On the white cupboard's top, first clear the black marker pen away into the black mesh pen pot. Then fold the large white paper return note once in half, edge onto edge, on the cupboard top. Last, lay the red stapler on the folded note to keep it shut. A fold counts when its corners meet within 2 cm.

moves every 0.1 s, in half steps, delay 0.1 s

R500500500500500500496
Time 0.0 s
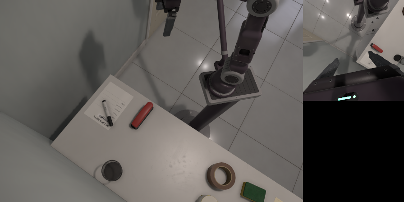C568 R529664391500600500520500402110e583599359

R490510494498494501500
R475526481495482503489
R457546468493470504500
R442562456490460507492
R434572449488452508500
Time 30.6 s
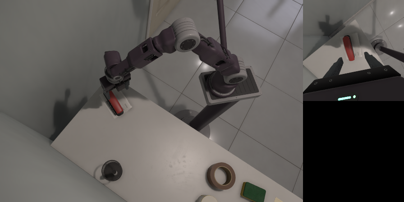C568 R487727344500600500583500556080e538625347

done
